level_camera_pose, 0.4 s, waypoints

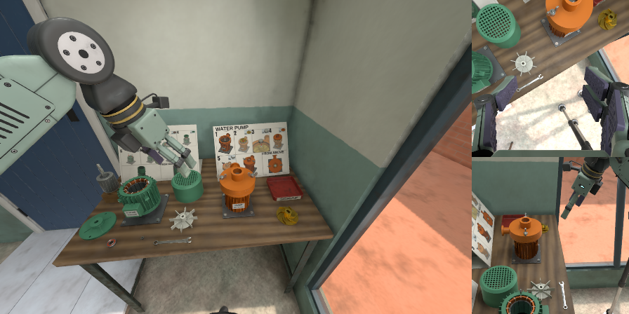R -158 231 316, 21 93 30, 90 -7 -43, 88. Base. Camera 600, 0 56 83, 100 0 0
R461558329521593530590493457088 B500500500

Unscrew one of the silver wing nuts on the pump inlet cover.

R474565350510598515557506418034
